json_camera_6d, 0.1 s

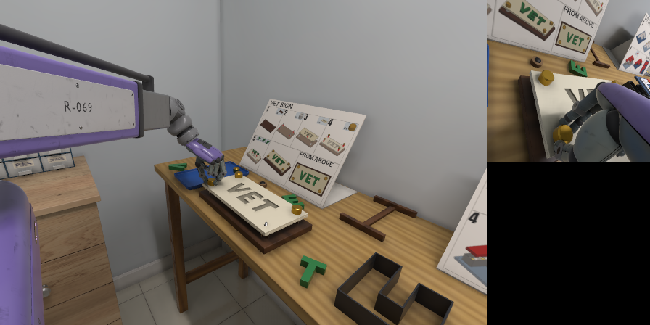R -97 51 767, -3 93 37, 99 9 -15, 18, tips 15 30 122, 24 63 123, 6 62 122, -8 29 65, -16 31 56. Base. Camera 391, 2 -93 -36
{"arm": {"position": [-0.097, 0.051, 0.767], "rotation": [0.169, -0.360, 0.918, 0.985, 0.089, -0.146], "gripper": 0.018, "thumb": [0.015, 0.030, 0.122], "index": [0.024, 0.063, 0.123], "middle": [0.006, 0.062, 0.122], "ring": [-0.008, 0.029, 0.065], "little": [-0.016, 0.031, 0.056]}, "base": [0.000, 0.000, 0.000]}

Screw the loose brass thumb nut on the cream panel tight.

{"arm": {"position": [-0.098, 0.050, 0.766], "rotation": [0.576, -0.284, 0.766, 0.817, 0.222, -0.533], "gripper": 0.003, "thumb": [0.017, 0.047, 0.115], "index": [0.022, 0.053, 0.121], "middle": [0.006, 0.056, 0.120], "ring": [-0.008, 0.029, 0.063], "little": [-0.016, 0.031, 0.057]}, "base": [0.000, 0.000, 0.000]}
